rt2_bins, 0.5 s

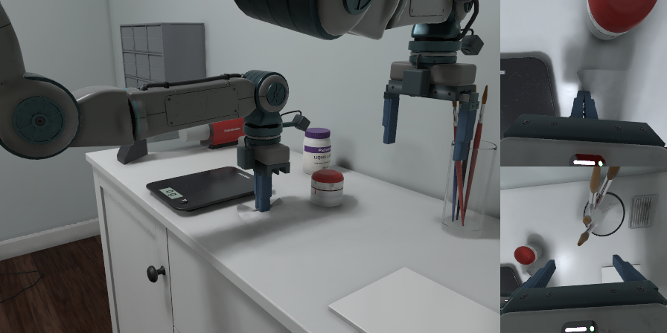R 717 17 155, 0 0 -100, 0 -100 0, 110. L 580 240 13, 0 0 -100, -13 -99 0, 2. Camera 137 -348 320, 55 78 -30, 82 -58 -1

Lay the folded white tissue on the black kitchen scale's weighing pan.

0 128 128 128 128 128 128 0 128 150 164 92 132 135 255
